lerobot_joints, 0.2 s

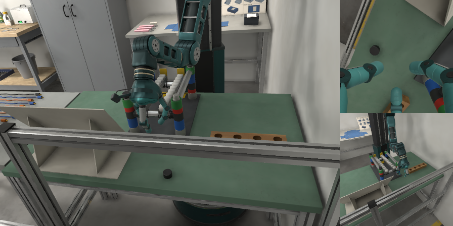R joints 35 27 95 11 -84 165, 493 -264 184, -1 1 -100, -95 30 1, 44, tips 0 -31 152, 27 15 152, -26 15 152. Torso joints 811. Base. Camera 1194 -195 664, -84 -1 -54, 7 99 -11
{"j1.pos": 35.0, "j2.pos": 26.7, "j3.pos": 95.4, "j4.pos": 11.1, "j5.pos": -84.1, "j6.pos": 165.3, "grip.pos": 30, "thumb_x.pos": 0.0, "thumb_y.pos": -30.6, "thumb_z.pos": 152.5, "index_x.pos": 26.5, "index_y.pos": 15.3, "index_z.pos": 151.9, "middle_x.pos": -26.3, "middle_y.pos": 15.2, "middle_z.pos": 152.1, "t1.pos": 811.1, "forward.pos": 0.0, "left.pos": 0.0, "turn_left.pos": 0.0}

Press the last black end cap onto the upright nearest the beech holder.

{"j1.pos": 30.8, "j2.pos": 27.4, "j3.pos": 83.1, "j4.pos": 10.1, "j5.pos": -71.7, "j6.pos": 165.5, "grip.pos": 30, "thumb_x.pos": 0.0, "thumb_y.pos": -30.6, "thumb_z.pos": 152.5, "index_x.pos": 26.6, "index_y.pos": 15.4, "index_z.pos": 151.9, "middle_x.pos": -26.4, "middle_y.pos": 15.2, "middle_z.pos": 152.0, "t1.pos": 811.1, "forward.pos": 0.0, "left.pos": 0.0, "turn_left.pos": 0.0}
